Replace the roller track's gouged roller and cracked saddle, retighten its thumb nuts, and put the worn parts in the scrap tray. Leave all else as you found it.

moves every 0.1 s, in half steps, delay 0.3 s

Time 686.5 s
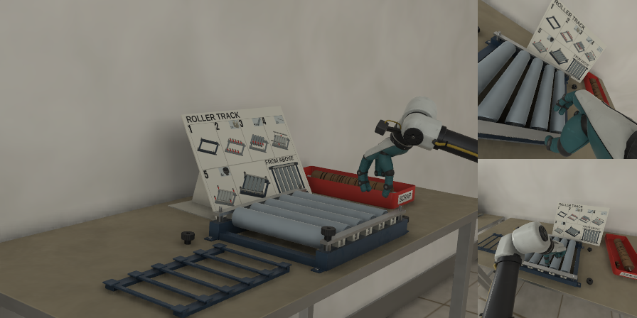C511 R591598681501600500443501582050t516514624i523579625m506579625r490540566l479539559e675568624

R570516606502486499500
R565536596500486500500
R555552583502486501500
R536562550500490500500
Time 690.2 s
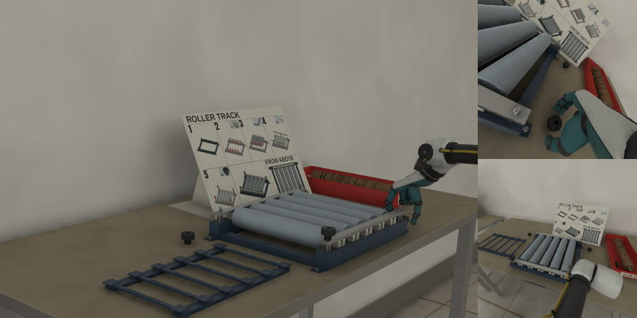C511 R617625718500600500430500571048t515515624i523578625m506578625r490540566l479539559e669561630

Rt500503500i500496500m500495500
Rt500503500i500496500m500495500
Rt500503500i500496500m500495500
Rt500504500i500496500m500495500
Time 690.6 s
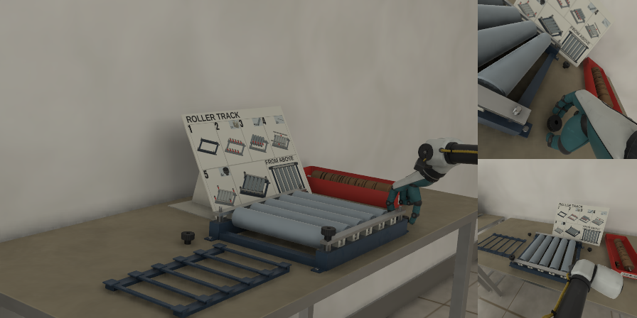C511 R617625718500600500430500571036t515520624i523572625m506571625r490540566l479539559e669561630

Rt500504500i500496500m500495500
Rt500499500i500496500m500501500
Ri500498500
Rt501511498i500496499m500494498r500501499
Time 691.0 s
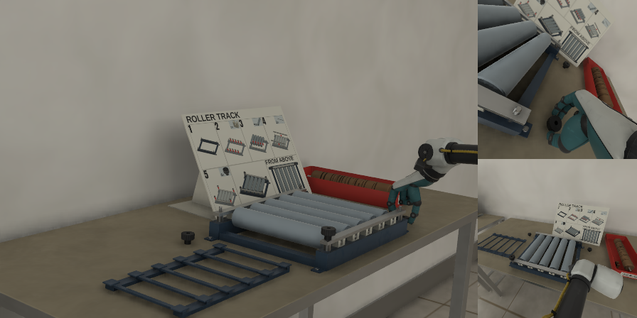C511 R617625718500600500430500571028t515523624i523567625m506566625r490540566l479539559e669561630

Rt502523494i499492497m500489496r500500497l500500497
Rt501519496i499494498m500491497l501500497
Rt501519495i499493497m499491496r500500497
R501488496t501519495i499492498m499490496r500500497l501501498
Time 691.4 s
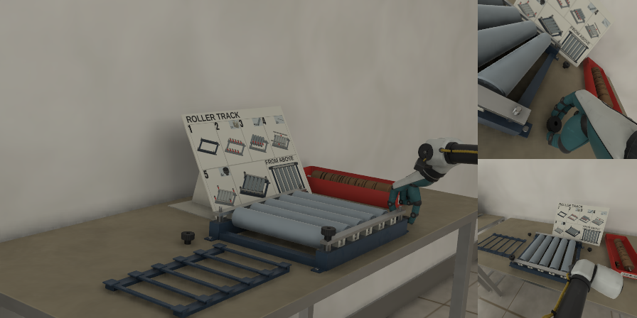C511 R617625718500600500430500571027t515523624i524565625m506565625r490540566l479539559e669561630

R501476496r500500497l500500498
R501456496r500500497l500500498
R501440498r500500497l500500498
R500430494500498500500
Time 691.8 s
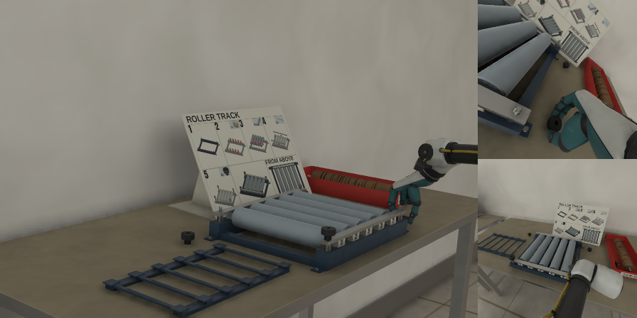C511 R617625718500600500430500571024t515525624i524564625m506565625r490540562l479540556e669561630

R499430490500492500500r500501498l500501498
R495434481500482500500
R492436471500468500500
R490444461498458501500r499501498l500501499
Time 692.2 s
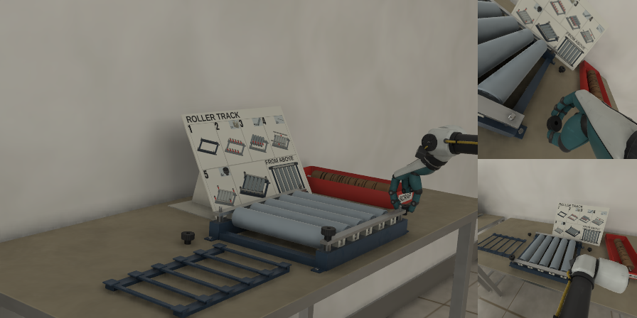C511 R618616718500600500430500571024t515525624i524564625m506565625r491540559l479540553e675556632

R487456458498452501500t502522494i498491497m500489496
R487470458498448501500t502525492i498489496m500487495r499501499
R487482458500444500500t503528491i498488496m499486494r500502499
R487488458500442500500
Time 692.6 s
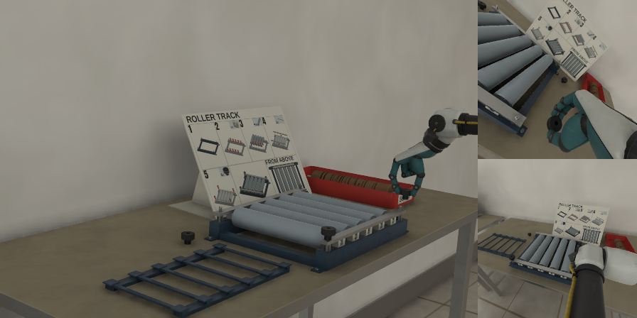C511 R616605714500600500418500557024t515525624i524564625m506565625r490541557l479541552e683546635

R484492457500440500500
R484494457498440501500t502525492i499489497m500488495
R484496457498440501500t502527490i499488496m500486494
R488502464498442501500
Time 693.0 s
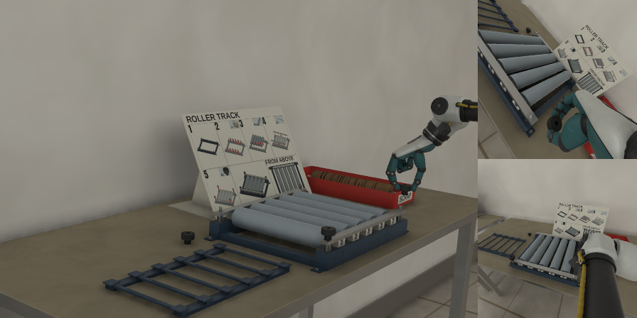C511 R614601706501600501403500525024t515525624i523564625m506564625r490543556l478542551e683542637

R493508473500442500500t502524493i498489497m500487495
R495514483500448500500t501520494i498491497m500489496
R497514490500458500500
R498510492500472500500t502523493i499490497m499488495
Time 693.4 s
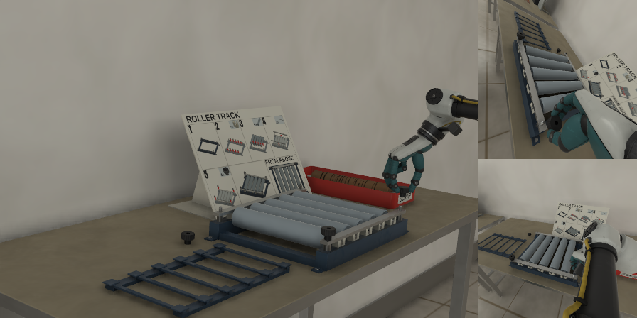C511 R611601699500600500401500486023t515526624i524564625m506565625r490543556l478542551e675546637

Rt501521494i499491497
Rt501519495i499492498m499489496
hold
R503496495
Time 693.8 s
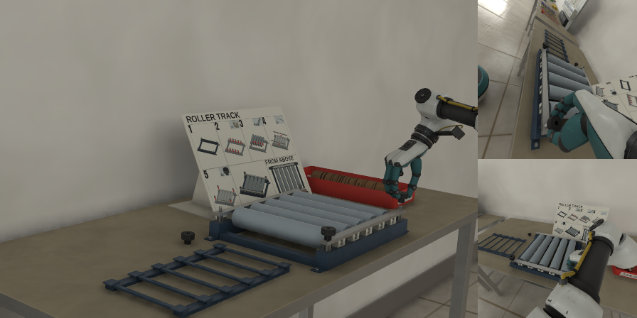C511 R610604697499600500409499458024t515525624i523564625m507565625r490543556l478542551e661549637

hold
hold
R500500494
R498504494
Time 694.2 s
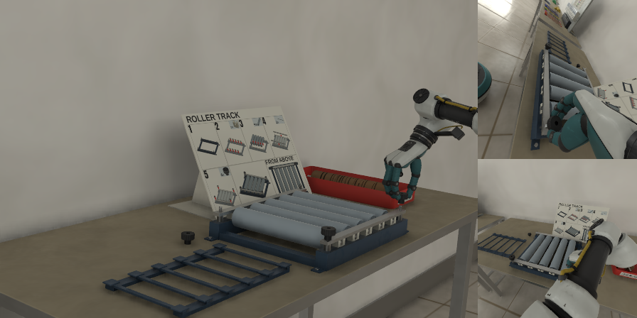C511 R610605697500600500410500457024t515525624i523564625m506565625r490543556l478542551e660549637

R498506494500498500500
R500504494
R501502496
R503502495
R501502496
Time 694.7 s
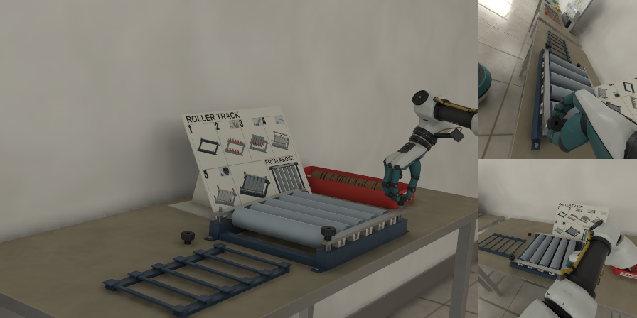C511 R610606697500600500410500457024t515525624i523564625m506565625r490543556l478542551e659549637

R501502496
R501502496
R502500493
hold
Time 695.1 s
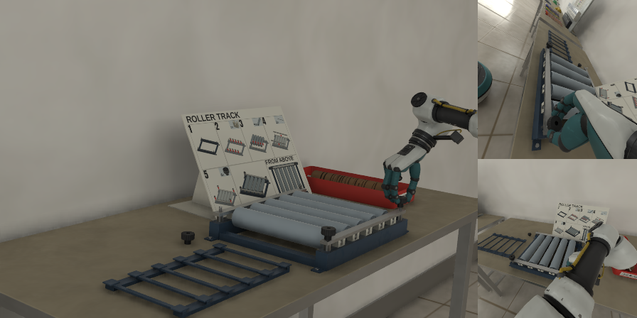C511 R610607697500600500410500456024t515525624i523564625m506565625r490543556l478542551e658549637

R503496495
Rt501520494i499491497m500489495
hold
Rt501523493i498489496m500487494
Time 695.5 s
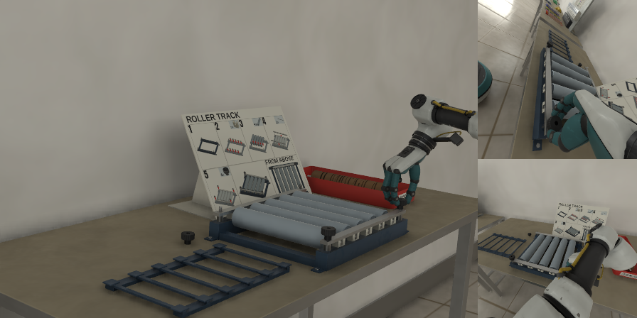C511 R610608697500600500410500456024t515525624i523565625m506565626r490543556l478542551e657550637

Rt501525492i498488496m499486494
Rt501527491m499485494
R503496495502508499500t503536485i498483494m499481491
R501496498502520499500t503538483i498481493m499479490
R503498497502536499500t503540482i497480492m499478489
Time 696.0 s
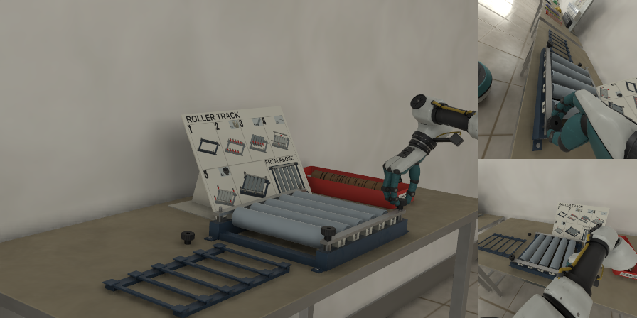C511 R610608697500600500410500456024t516526624i523564625m506565625r490543556l478542551e657550637

R503498497500552500500m499477489
R503496497500562500500
R503496497500568500500
R504498499500568500500t508540482i497482493
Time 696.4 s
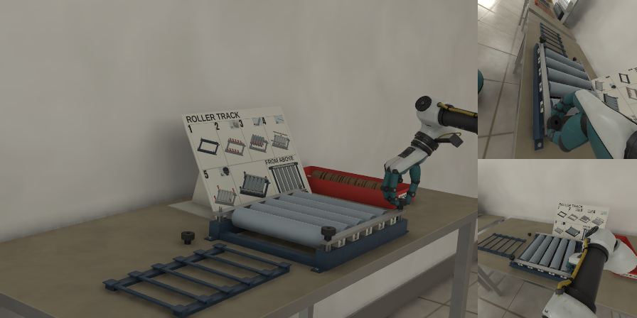C511 R610609697500600501404500471023t514527624i524564625m508565625r490543556l478542551e664551636

R504498499500568500500
R504498499500566500500t511540482m493475488
R503498497500566500500
R503498497500566500500
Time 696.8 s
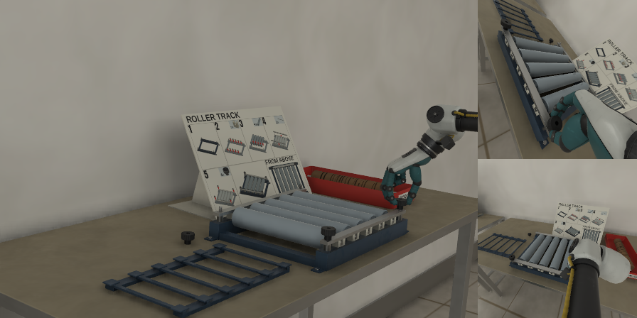C511 R609609697500600500401500513022t511527624i525562624m512566625r490543556l478542551e682547635

R503498495500566500500
R503498495500568500500t510540481m493475487
R503498495500568500500
R503498495502568499500
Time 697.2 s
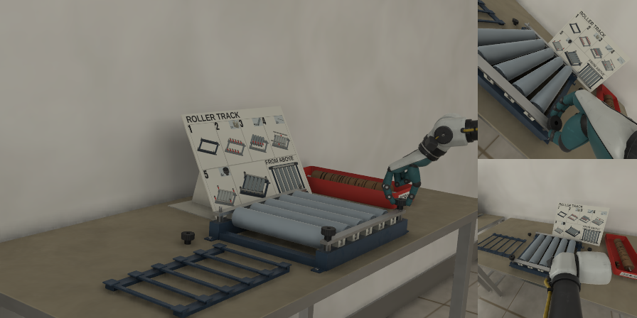C511 R609609698500600500415500553022t514526624i525562625m512565625r490543556l478542551e690542634

R503496495502568499500t506539482i496480493m500479490
R501496496500570500500
R501498496500568500500t503538483i495478492m502482491
R499498496500568500500
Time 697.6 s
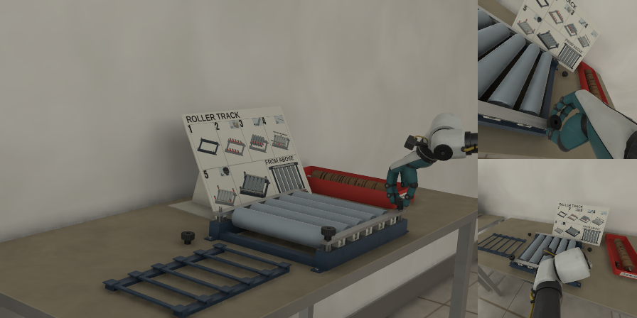C511 R610609698500600500446500584020t519528624i525565625m503562624r490543556l478542551e690550631

R499498496499568498500t501538483i496477491
R499498496499568498500
R499498496499568498500t499538483
R499498496500568500500
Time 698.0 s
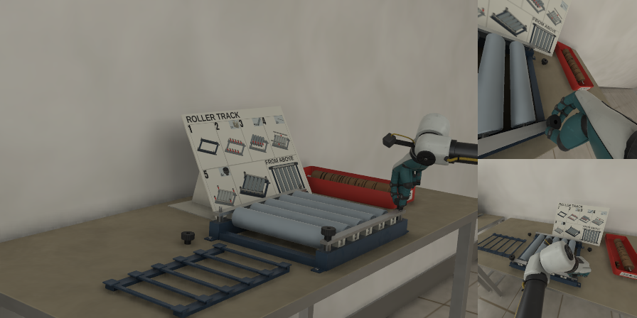C511 R610609698499600500488500599020t521528624i522566626m503561624r490543556l478542551e682564625

R499498496500568500500t498538483
R499498498499568498500
R499498498499570498500t498538482
R501498496499568498500
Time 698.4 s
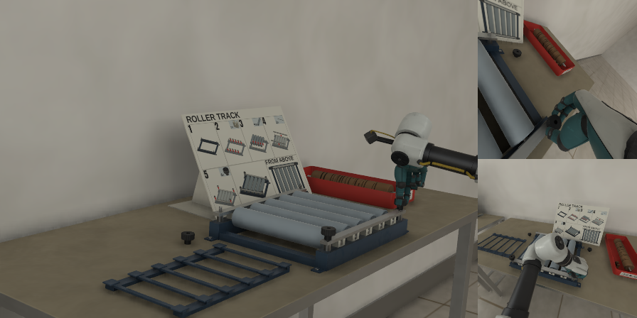C511 R610609697499600500531500595020t520528624i523565625m503561625r490543556l478542551e665573620

R501498496500568500500
R501498498500566500500t499538482m502481490
R503496497500568500500
R503496495500562500500
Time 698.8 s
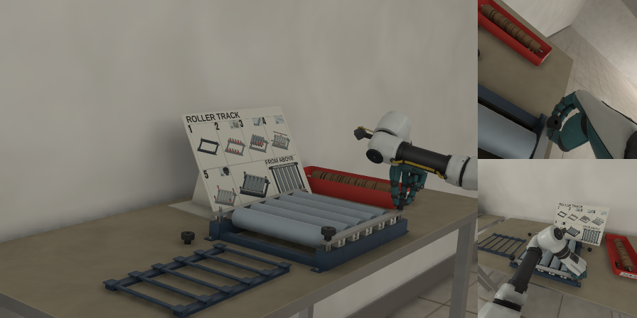C511 R610609697500600500569500572021t518527624i523565625m503562625r490543556l478542551e648573619

R501496496500550500500i498480492m498480490
R501496496500534500500
hold
R502496493t508539483i495482493m500479490
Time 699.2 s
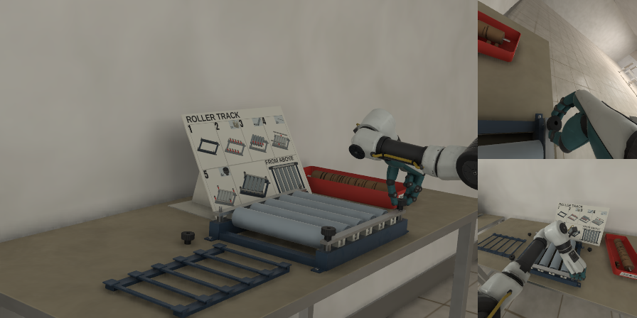C511 R610609698500600500593500537022t512526624i523563625m508564625r490543556l478542551e634567620

hold
hold
Rt506533487i497485494m497483492
R499496496498496501500t502513497i499494498m498493498
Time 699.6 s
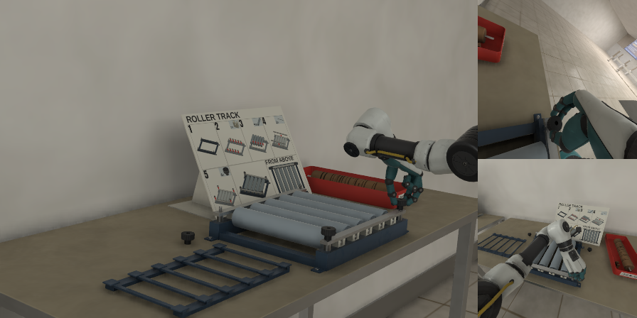C511 R610609698500600500596500527022t511526624i525562625m508564625r490543556l478542551e629562621

R499496496498484501500t499499500i500501500m499501500
R501496496500466500500t499497500i500503500m500503500
R501496496501444502500t499495500i500504500m501504500
R501496496501426502500t501488500i500513500m500514500r500499502l500499503
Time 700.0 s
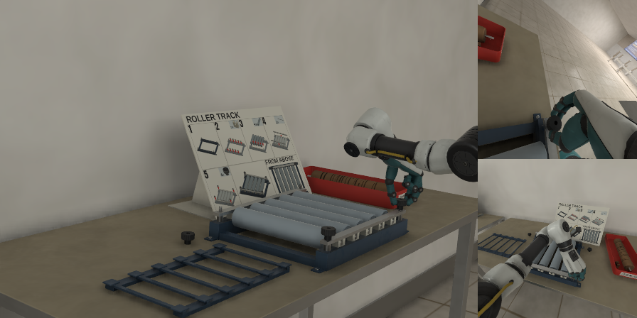C511 R610609697500600500596500528023t512526624i525564625m508565625r490543556l478542551e629562621

R501496498500418500500t502491500i499514500m499514499r500498506
R501496498500416500500t503495500i499509500m498508499r500499504l501498506
R501496498500416500500t502500500i499502500m498501500r500497504
R499496498501416502500r500498504l500500503
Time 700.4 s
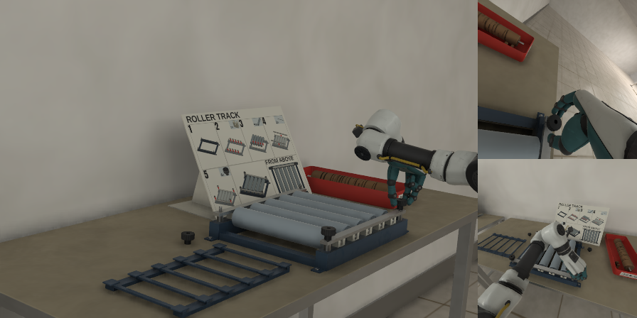C511 R610609697500600500579500561042t512517624i525573625m509575626r490542557l478541553e639570619

R501496498501416502500l500500502
R501496498501418502500t500501500i500499500m500499500l500500502
R501496498500416500500r500500502
R499496498500418500500r500501501
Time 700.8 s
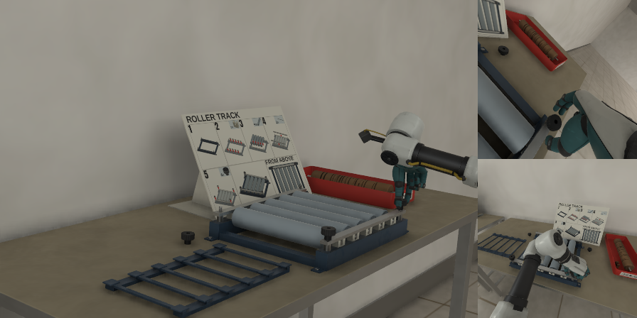C511 R610609697500600500535500594048t515515624i524578625m506579625r490539563l479540558e659574619

R499494498501416502500r500501501
R499494498499416502500r500501501
R499494498499418502500
R498496501499418502500
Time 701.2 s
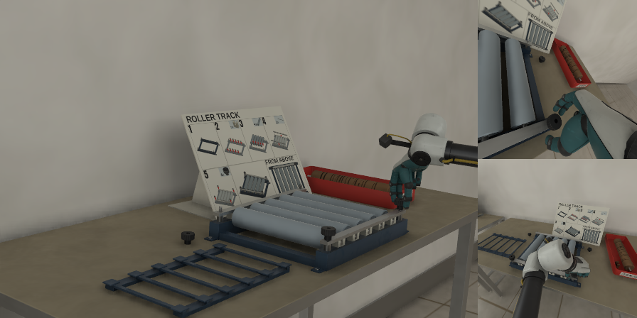C511 R610609697501600500480500598047t515516624i524578625m506578625r490540565l479539559e679566624

R500496500499424502500
R501496502501432502500
R501494502500436500500
R501494502500438500500
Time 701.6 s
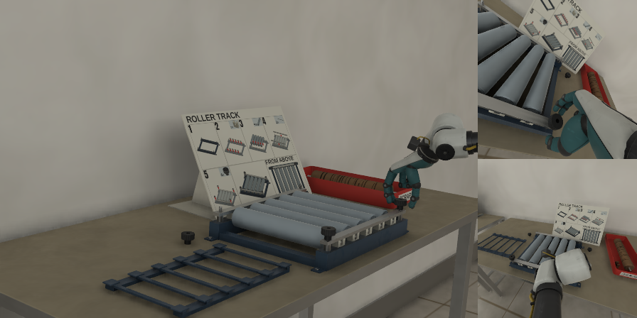C511 R610609697501600500432501573047t515516624i524578625m506578625r490540566l479539559e691548631

R500494500500436500500
R499496498500432500500
R499496496500426500500
R499496496500424500500
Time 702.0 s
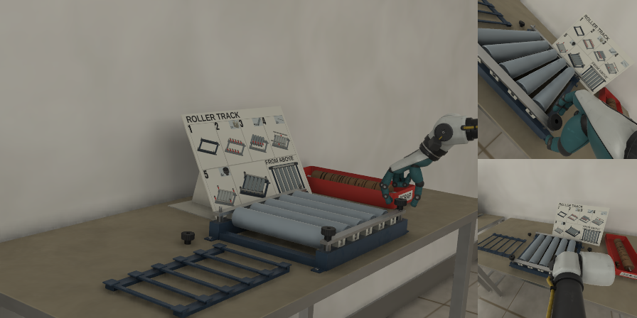C511 R610609697501600500408501539047t515516624i524578625m506578625r490540566l479539559e690542635

R499496496500424500500
R499496496500430500500
R498496494500440500500
R498496492500458500500
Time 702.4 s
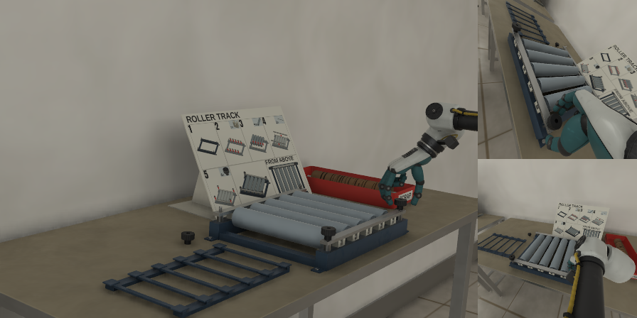C511 R610609698500600500400500492047t515516624i524578625m506578625r490540566l479539559e679549635

R500496494500476500500
hold
R505496495
hold
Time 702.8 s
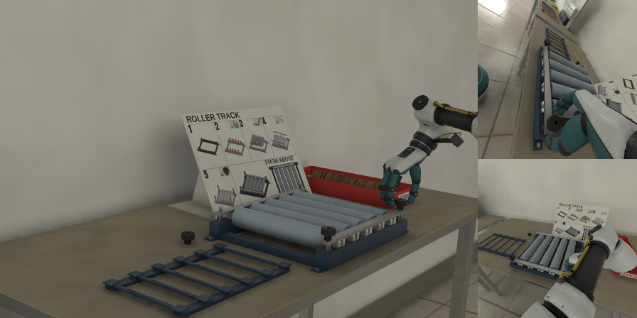C511 R609609697499600500409499458047t515516624i524578625m506578625r490540566l479539559e660550637

hold
hold
hold
hold
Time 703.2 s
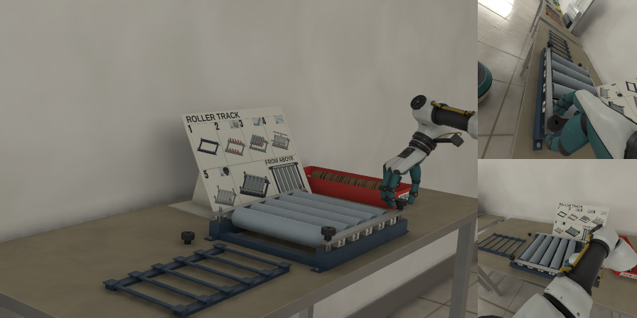C511 R610609697499600500410499456047t515516624i524578625m506578625r490540566l479539559e657550637

R502494493
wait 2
R503496495
hold
Rt500503500i500496500m500496500
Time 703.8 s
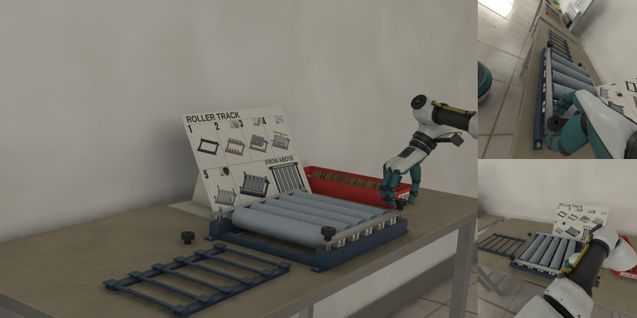C511 R610609697500600500410500456047t515516624i524578625m506578625r490540566l479539559e657550637

Rt500505500i500495500m500495500
Ri500495500m500495500
Rt500504500i500495500m500495500
Rt500503500i500495500m500495500
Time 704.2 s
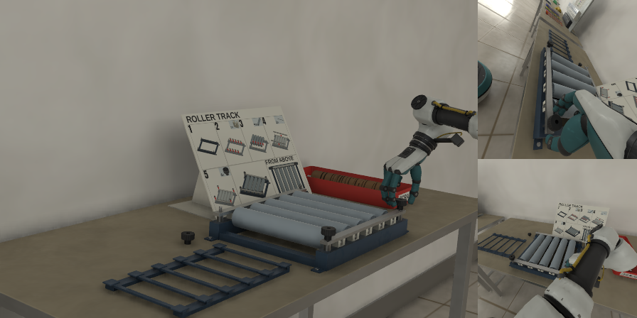C511 R610609697500600500410499456043t515517624i524576625m506576625r490540566l479539559e657550637

Rt500503500i500495500m500495500
Rt500503500i500495500m500495500
Rt500504500i500495500m500499500
Ri500499500
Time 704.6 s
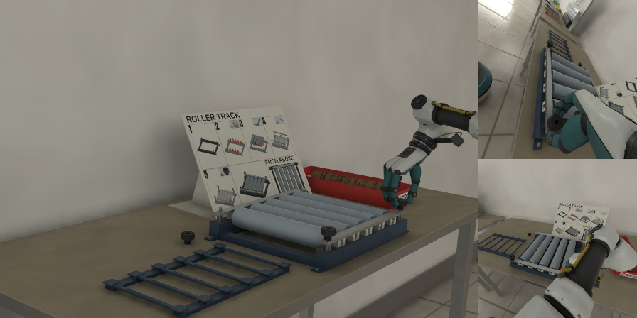C511 R610609697500600500410499456032t515522624i524569625m506569625r490540566l479539559e657550637

Rt500504501m500501500
Rt501510498i499493498m500493498r500500499
Rt502525492i498484496m499485495r500500497l500500498
Rt504537483i496477492m499479491
Rt503532486i497481493m499483492r500500497l501500497
